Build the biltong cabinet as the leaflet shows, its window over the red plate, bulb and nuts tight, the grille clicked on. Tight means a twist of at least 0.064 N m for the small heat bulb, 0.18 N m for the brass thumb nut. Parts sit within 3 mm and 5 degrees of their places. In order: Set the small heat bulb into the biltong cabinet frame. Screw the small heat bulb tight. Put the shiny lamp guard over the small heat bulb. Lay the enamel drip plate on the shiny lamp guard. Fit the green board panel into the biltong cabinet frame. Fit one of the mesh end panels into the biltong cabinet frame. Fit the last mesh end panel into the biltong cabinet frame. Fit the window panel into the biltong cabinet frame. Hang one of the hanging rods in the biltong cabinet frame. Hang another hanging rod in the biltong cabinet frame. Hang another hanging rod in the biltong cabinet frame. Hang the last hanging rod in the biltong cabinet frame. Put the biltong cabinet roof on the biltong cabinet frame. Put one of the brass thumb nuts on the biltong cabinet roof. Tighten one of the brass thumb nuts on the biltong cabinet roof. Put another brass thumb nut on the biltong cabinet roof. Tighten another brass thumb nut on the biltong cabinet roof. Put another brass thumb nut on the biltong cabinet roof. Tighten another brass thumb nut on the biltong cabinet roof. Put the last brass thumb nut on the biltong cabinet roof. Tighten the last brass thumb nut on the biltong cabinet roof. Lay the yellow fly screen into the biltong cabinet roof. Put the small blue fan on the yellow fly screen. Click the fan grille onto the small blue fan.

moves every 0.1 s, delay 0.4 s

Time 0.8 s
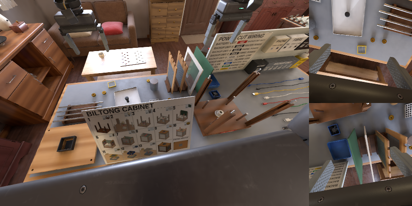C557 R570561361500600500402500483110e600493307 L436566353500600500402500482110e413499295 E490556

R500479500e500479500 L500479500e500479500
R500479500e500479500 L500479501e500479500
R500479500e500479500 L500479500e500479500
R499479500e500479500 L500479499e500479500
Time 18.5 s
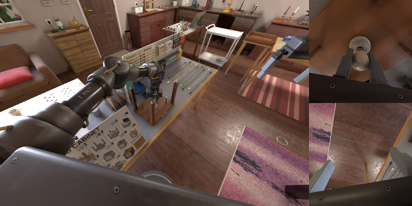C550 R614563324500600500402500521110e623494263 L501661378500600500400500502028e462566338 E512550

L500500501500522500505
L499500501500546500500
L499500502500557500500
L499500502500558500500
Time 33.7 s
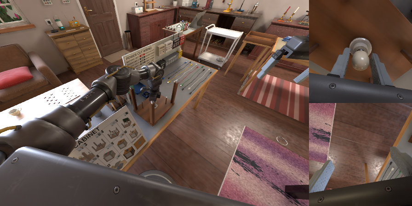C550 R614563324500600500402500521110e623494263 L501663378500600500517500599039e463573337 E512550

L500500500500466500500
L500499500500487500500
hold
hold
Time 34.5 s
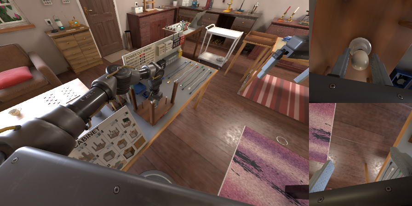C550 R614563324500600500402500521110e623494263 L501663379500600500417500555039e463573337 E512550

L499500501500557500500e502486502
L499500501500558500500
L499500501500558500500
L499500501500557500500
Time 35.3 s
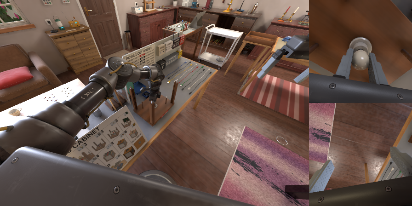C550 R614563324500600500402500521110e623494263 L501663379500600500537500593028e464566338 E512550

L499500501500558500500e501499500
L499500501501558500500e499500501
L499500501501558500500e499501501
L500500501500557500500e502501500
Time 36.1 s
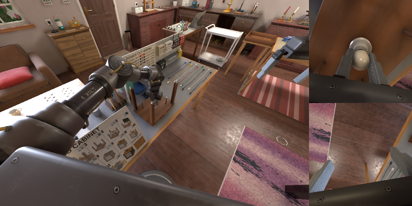C550 R614564324500600500402500521110e623494263 L501664378500600500588500453028e464565337 E512550

L501499500500511500511e498505499
L501499501500469500500
L500499501500446499500
L499500499500442500500
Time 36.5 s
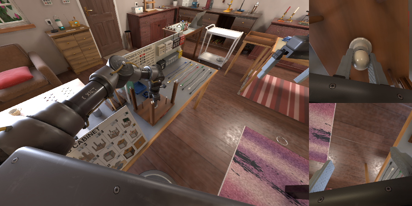C550 R614563324500600500402500521110e623494263 L501663379500600500524500403028e465565337 E512550

L499500500500441500500
L499501500500442500500
L499501500500442500500
L500500500500442500500e500505499
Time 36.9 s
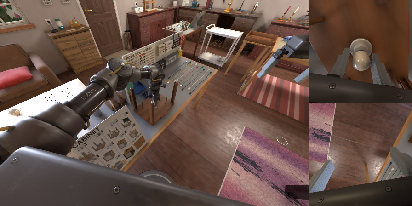C550 R614563324500600500402500521110e622494263 L502663379500600500544500410039e464568337 E512550

L500500500500442500500e501500500
L500500499500442500500
L500500499500442500500e500500501
L499500500500443500500
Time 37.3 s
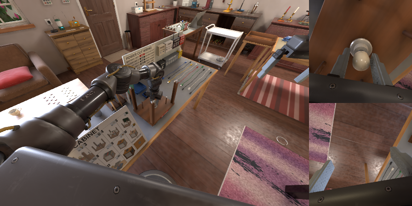C550 R614563324500600500402500521110e623494263 L501663379500600500596500473039e463572337 E512550

L500499501500443500500e502499500
L499500499499445500500
L500499500500466500500e501498501
hold
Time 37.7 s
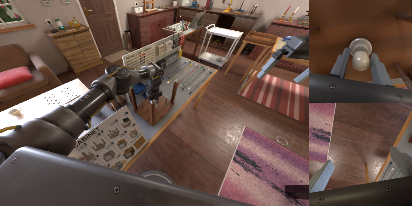C550 R614563324500600500402500521110e623494263 L501664379500600500584500555039e463573337 E512550

L500500500500498500500
L500500500
hold
hold
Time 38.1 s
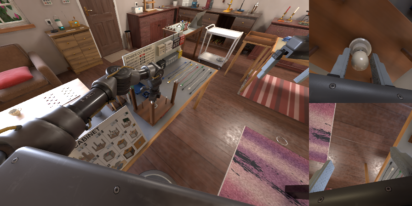C550 R614563324500600500402500521110e623494263 L501664379500600500529500596039e463574337 E512550

L500499500500523500485
L501499500500546500500
L500499500500557500500
L500500500500557500500
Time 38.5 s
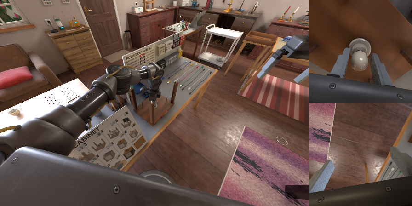C550 R614563324500600500402500521110e623494263 L501663379500600500527500596039e463573337 E512550

L500500501501558500500
L500500501501557500500
L500500501500557500500
L500500500500555500500
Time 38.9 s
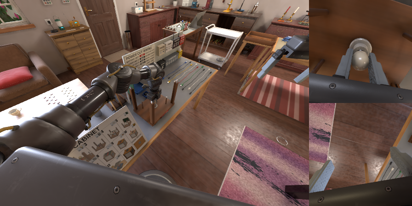C550 R614563324500600500402500521110e623494263 L501663379500600500571500570029e464571337 E512550

L500500500500493500500
hold
hold
hold
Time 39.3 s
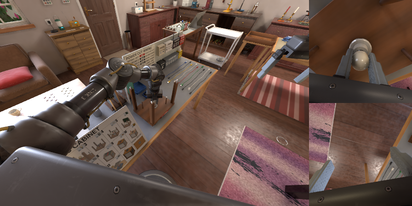C550 R614563324500600500402500521110e623494263 L501663379500600500600500495029e464566337 E512550

hold
L500500499500515500500
L500500499500528500500
L500500499500522500500
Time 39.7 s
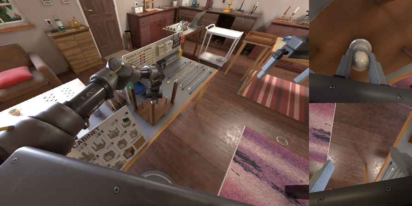C550 R614563324500600500402500521110e623494263 L501663379500600500600500500028e464567337 E512550

L500500499500509500500
hold
hold
L500500499500500500516
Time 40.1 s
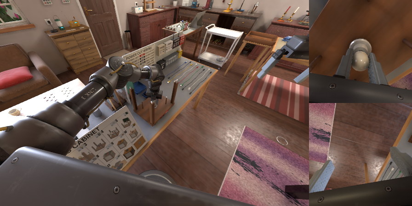C550 R614563324500600500402500521110e623494263 L501663379500600500597500477028e464566337 E512550

hold
hold
hold
hold
hold
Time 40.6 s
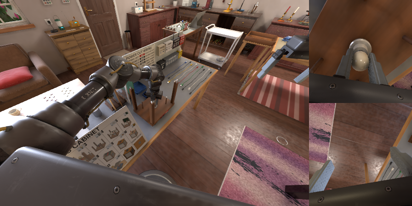C550 R614563324500600500402500521110e623494263 L501663379500600500596500473028e464565337 E512550

L500488500
L500474499
L500460497
L498452491
L493448482
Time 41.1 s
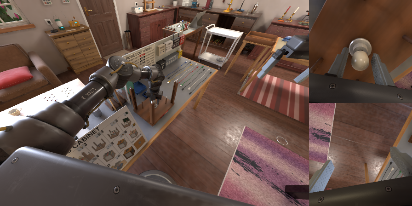C550 R614563324500600500402500521110e623494263 L502663379500600500596500473044e464565337 E512550

L486449472499500500532e464454502
L477453464e456458500
L469460461
L458469461
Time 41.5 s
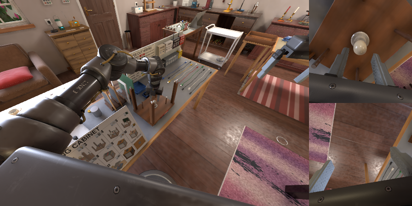C550 R614563324500600500402500521110e623494263 L501649377500600500596500473044e459554339 E512550

L449478464
L442487470499499500500
L440493475
L438498484499498501500
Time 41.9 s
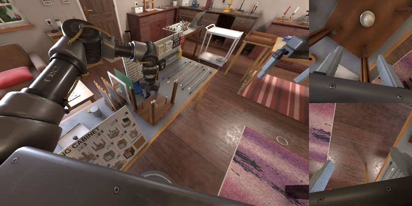C550 R614563324500600500402500521110e623494263 L493629364500600501596500473073e441537339 E512550

L436502491e442499480
L435508496e445505478
L434515497499499500500e445511475
L436520501
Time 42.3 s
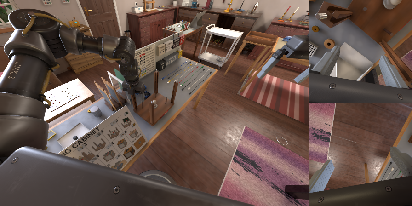C550 R614563324500600500402500521110e623494263 L471622351501600501596499474076e415532335 E512550

L436523505
L439525508500499501500
L441526509500498501500
L444529511e475517481
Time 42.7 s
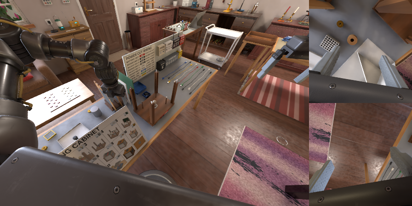C550 R614563324500600500402500521110e623494263 L444625349500600500597500475076e392534326 E512550

L444534513
L447535517e488523491
L452533519500499500500e492523495
L462528517e498517500
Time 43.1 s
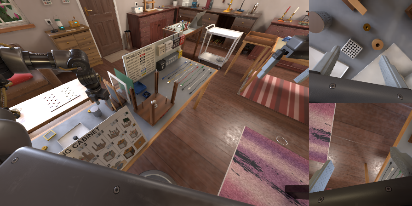C550 R614563324500600500402500521110e623494263 L419636352500600500597500477076e376542316 E512550

L474522513
L488512508
hold
hold
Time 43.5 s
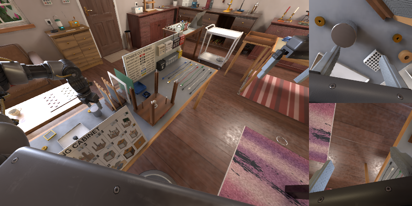C550 R614563324500600500402500521110e623494263 L396650358500600499598499478076e370551312 E512550

hold
hold
hold
L500508503
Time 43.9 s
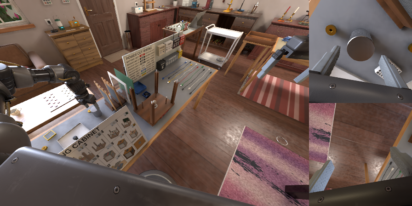C550 R614563324500600500402500521110e623494263 L389656362500600499598500478076e371555313 E512550

L499516506501500500500
L499525506e506518506
L499528503e505521504
L500525500
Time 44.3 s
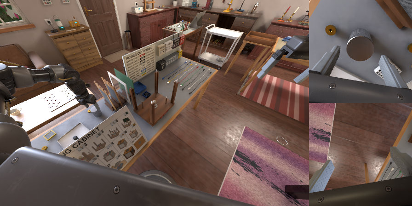C550 R614563324500600500402500521110e623494263 L389656362500600499598500478076e371555313 E512550

L500518500
L500509499
hold
hold
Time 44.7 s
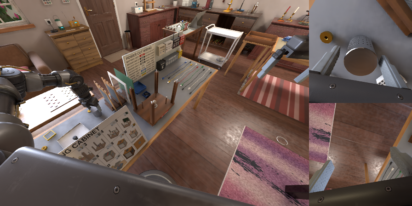C550 R614563324500600500402500521110e623494263 L389666364500600500598500478076e373561315 E512550

L500500500500500500469
hold
hold
hold
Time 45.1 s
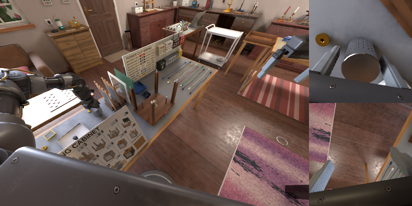C550 R614563324500600500402500521110e623494263 L389670364500600500598500478076e374564316 E512550

hold
hold
hold
hold
L500490499
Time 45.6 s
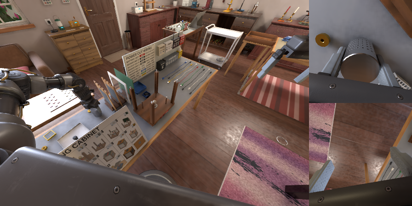C550 R614563324500600500402500521110e623494263 L389670364500600500598500478057e374564316 E512550

L500479496
L505468490
L513461483500499500500
L525456477500496500500
L534456474499494500500
L541457476499493500500
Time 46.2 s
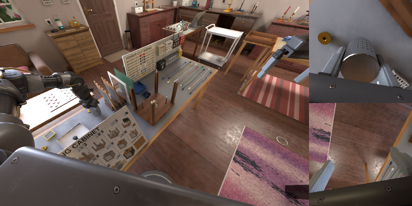C550 R614563324500600500402500521110e623494262 L389666363500600500598500478056e372561314 E512550

L546460480499493500500e508480507
L553464484499492500500e517473516
L558468488499492500500e527472524
L561474493499492500500e536471529
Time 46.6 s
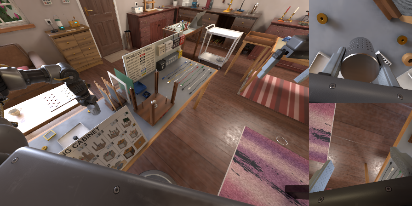C550 R614563324500600500402500521110e623494263 L398649355500600501599500483056e367554309 E512550

L563481497499492500500e544474532
L562486501499492500500e548482532
L560490504499492499500e547488528
L560493507500492499500e550491526
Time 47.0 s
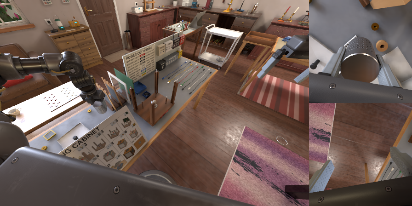C550 R614563324500600500402500521110e623494263 L419633348500600501600500494056e373544314 E512550

L560495511500492500500e554495525
L561500514500492500500e558500523
L561504517500492500500e559505520
L559508522500493500500e559508516
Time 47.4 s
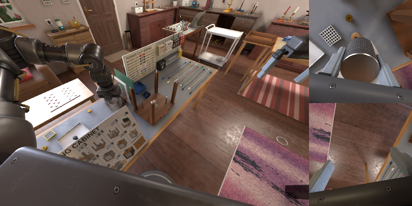C550 R614563324500600500402500521110e623494263 L444627348500600500600500506056e392536327 E512550

L556510526501493499500e560510512
L553513531501493499500e559512508
L547515535501494500500
L539520538
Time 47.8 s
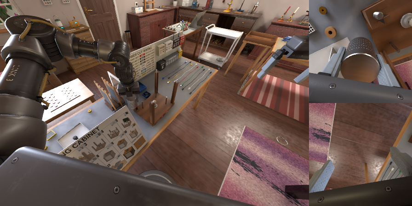C550 R614563324500600500402500521110e623494263 L470627353499600500598501518056e416535336 E512550

L529523537501499499500
L517523528
L508522517501500500500
L502528509
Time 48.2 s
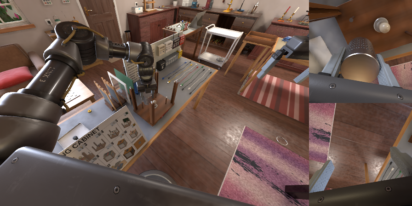C550 R614563324500600500402500521110e623494263 L492632365499600499596501527056e442541340 E512550

L498536505
L498535502
L498529501
L499515501
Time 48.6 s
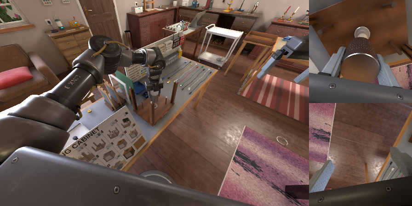C550 R614563324500600500402500521110e623494262 L501642377500600499596500528056e458550339 E512550

L499505500
hold
L499499499
hold
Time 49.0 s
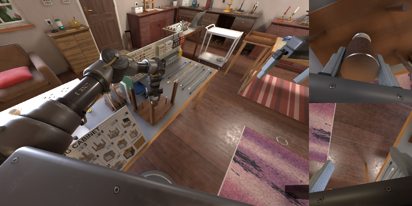C550 R614563324500600500402500521110e623494262 L501655378500600500596500528056e461560338 E512550

hold
L501505502
L501511504
L501513503
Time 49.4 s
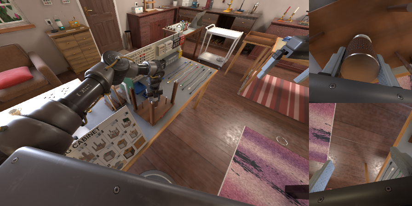C550 R614563324500600500402500521110e623494263 L501657378500600500596500528056e461561339 E512550

L500510502
L500508501
L500506500
hold
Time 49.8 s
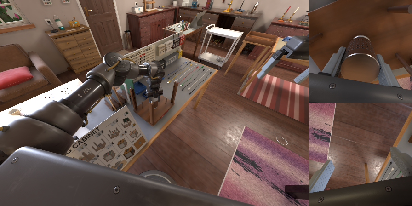C550 R614563324500600500402500521110e623494263 L501659379500600500596500528056e463563338 E512550

L500501500
hold
L500500500
L500500500500500500516
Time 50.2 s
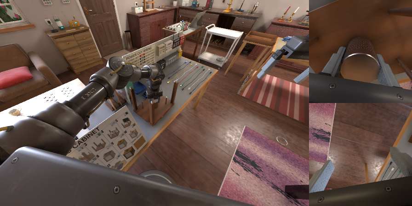C550 R614563324500600500402500521110e623494263 L501663379500600500596500528056e465566337 E512550

hold
hold
L500500500
hold
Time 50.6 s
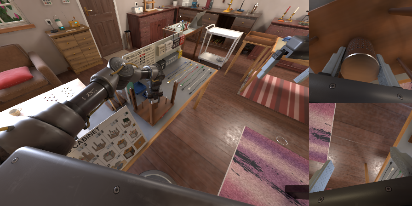C550 R614563324500600500402500521110e623494263 L501663380500600500596500528056e465566337 E512550

hold
L500488500
L500475501
L499468501
L498470497
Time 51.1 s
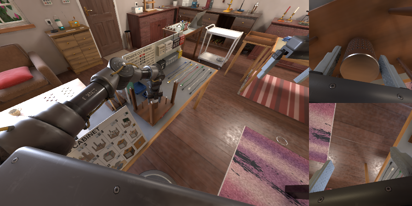C550 R614563324500600500402500521110e623494263 L501663380500600500596500528072e465566337 E512550

L491473489
L484476479
L473476468
L464474460
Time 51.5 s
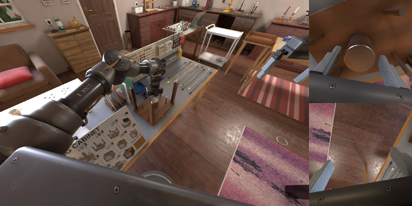C550 R614563324500600500402500521110e623494263 L501653380500600500596500528072e463560338 E512550

L455475460500503499500
L450478464499507500470
L444485470499511500500
L442492476499514500500e440487486
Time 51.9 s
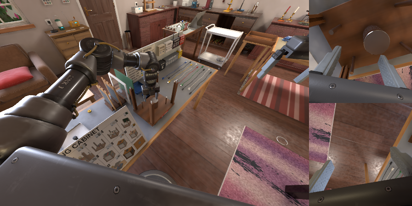C550 R614564324500600500402500521110e623494263 L495644372500600500596500528072e448551341 E512550

L438501481499515500500
L436506483499515501500
L436510484499515501500
L437511483499515500500
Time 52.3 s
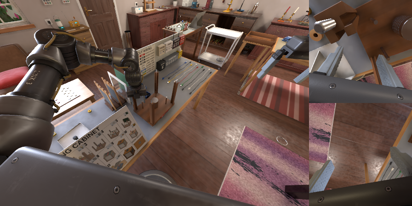C550 R614563324500600500402500521110e623494263 L472635356501600501599499517058e421543339 E512550

L437513482499515500500
L440514480500515500500e450508466
L441515477500515501500
L443514474500515501500
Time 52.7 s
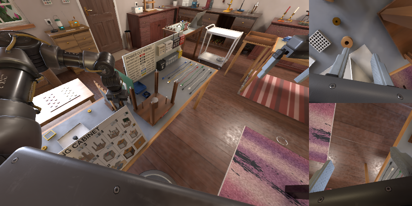C550 R614563324500600500402500521110e623494263 L449637350500600501600500498042e397542331 E512550

L445514472500515500500
L446513470500515500500
L445513468500515500500
L446513466500514500500
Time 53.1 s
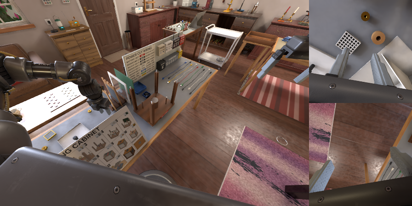C550 R614563324500600500402500521110e623494263 L420644340500600500596500473042e375547316 E512550

L447514465500511501500
L450514464500508501500
L458512470
L468510477500502500500
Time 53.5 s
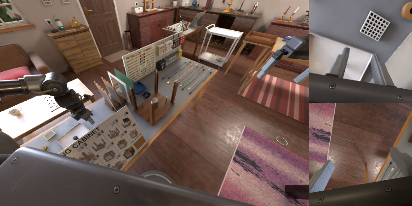C550 R614563324500600500402500521110e623494263 L397649328501600500588500453042e357553295 E512550

L481512486
L492515492
L498511497
hold
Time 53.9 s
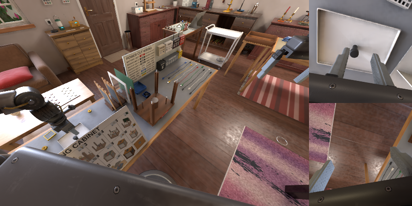C550 R614563324500600500402500521110e623494263 L378655314500600500583500445042e347560271 E512550

L500500500
hold
L500501500
L499507501
